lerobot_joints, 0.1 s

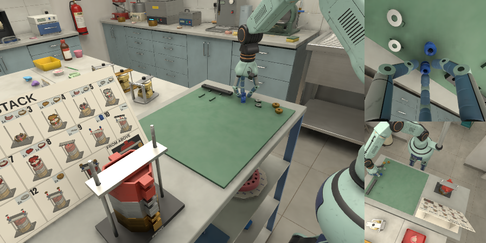R joints 28 35 89 5 49 -41, 480 -257 31, 0 0 -100, 98 18 0, 29, tips 0 -23 147, 20 11 146, -19 11 146. Torso joints 280. Base. Camera 49 588 476, 59 -61 -53, -74 -67 -5
{"j1.pos": 27.6, "j2.pos": 35.2, "j3.pos": 88.8, "j4.pos": 4.8, "j5.pos": 49.2, "j6.pos": -41.0, "grip.pos": 20, "thumb_x.pos": 0.0, "thumb_y.pos": -23.0, "thumb_z.pos": 146.5, "index_x.pos": 19.8, "index_y.pos": 11.1, "index_z.pos": 146.3, "middle_x.pos": -18.6, "middle_y.pos": 10.8, "middle_z.pos": 146.5, "t1.pos": 280.0, "forward.pos": 0.0, "left.pos": 0.0, "turn_left.pos": 0.0}

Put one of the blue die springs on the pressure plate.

{"j1.pos": 27.6, "j2.pos": 35.2, "j3.pos": 88.8, "j4.pos": 4.8, "j5.pos": 49.3, "j6.pos": -41.0, "grip.pos": 15, "thumb_x.pos": 0.0, "thumb_y.pos": -18.6, "thumb_z.pos": 146.4, "index_x.pos": 15.8, "index_y.pos": 9.1, "index_z.pos": 146.3, "middle_x.pos": -14.5, "middle_y.pos": 8.2, "middle_z.pos": 146.5, "t1.pos": 280.0, "forward.pos": -0.2, "left.pos": 0.0, "turn_left.pos": 0.0}
